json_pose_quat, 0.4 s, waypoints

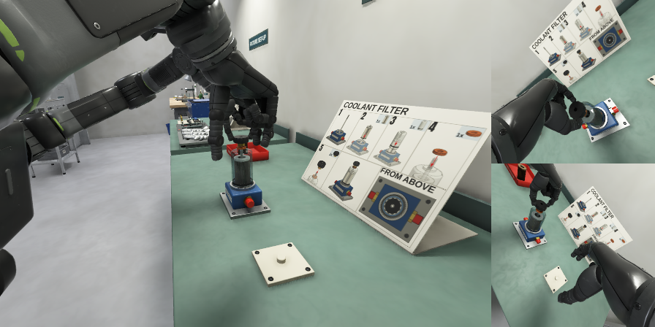R 540 -153 1089, 0 0 -100, 86 50 0, 83, tips 15 -3 125, 24 96 126, 6 96 125, -10 40 66, -21 39 60. L 607 91 1051, 0 0 -100, -100 0 0, 22, tips 13 -21 125, 18 -73 126, 6 -44 70, -10 -42 62, -22 -41 56. Camera 440 -516 1183, 27 91 -32, 96 -29 -3
{"right": {"position": [0.540, -0.153, 1.089], "rotation": [0.000, -0.498, -0.867, -0.002], "gripper": 0.083, "thumb": [0.015, -0.003, 0.125], "index": [0.024, 0.096, 0.126], "middle": [0.006, 0.096, 0.125], "ring": [-0.010, 0.040, 0.066], "little": [-0.021, 0.039, 0.060]}, "left": {"position": [0.607, 0.091, 1.051], "rotation": [0.000, -0.707, 0.707, 0.000], "gripper": 0.022, "thumb": [0.013, -0.021, 0.125], "index": [0.018, -0.073, 0.126], "middle": [0.006, -0.044, 0.070], "ring": [-0.010, -0.042, 0.062], "little": [-0.022, -0.041, 0.056]}}

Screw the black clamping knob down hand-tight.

{"right": {"gripper": 0.084, "thumb": [0.016, -0.002, 0.125], "ring": [-0.010, 0.040, 0.065], "little": [-0.021, 0.039, 0.059]}, "left": {"gripper": 0.000, "thumb": [0.005, -0.042, 0.123], "index": [0.026, -0.053, 0.122], "ring": [-0.010, -0.042, 0.061]}}
